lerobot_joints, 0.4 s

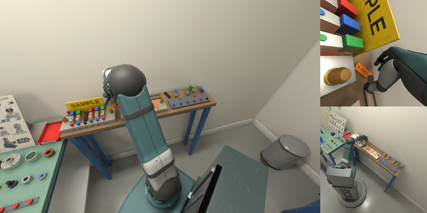R joints 20 25 104 10 -26, 628 -204 30, 3 -29 -96, 100 2 3, 22, tips 17 21 106, 17 72 107, 6 43 74. Torso joints 544. Base. Head -53 44. Camera -11 108 600, 43 -57 -69, -80 -60 0
{"j1.pos": 19.6, "j2.pos": 24.5, "j3.pos": 103.7, "j4.pos": 10.1, "j5.pos": -26.3, "grip.pos": 22, "thumb_x.pos": 16.9, "thumb_y.pos": 21.2, "thumb_z.pos": 106.0, "index_x.pos": 16.9, "index_y.pos": 72.0, "index_z.pos": 107.3, "middle_x.pos": 6.3, "middle_y.pos": 43.4, "middle_z.pos": 74.0, "t1.pos": 543.9, "forward.pos": 0.0, "left.pos": 0.0, "turn_left.pos": 0.0, "pan.pos": -52.9, "tilt.pos": 44.0}

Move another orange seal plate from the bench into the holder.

{"j1.pos": 20.5, "j2.pos": 25.9, "j3.pos": 101.7, "j4.pos": 14.2, "j5.pos": -9.8, "grip.pos": 20, "thumb_x.pos": 16.8, "thumb_y.pos": 22.3, "thumb_z.pos": 106.8, "index_x.pos": 16.9, "index_y.pos": 71.4, "index_z.pos": 108.1, "middle_x.pos": 6.3, "middle_y.pos": 43.4, "middle_z.pos": 74.7, "t1.pos": 543.8, "forward.pos": 0.0, "left.pos": 0.0, "turn_left.pos": 0.0, "pan.pos": -52.9, "tilt.pos": 44.0}
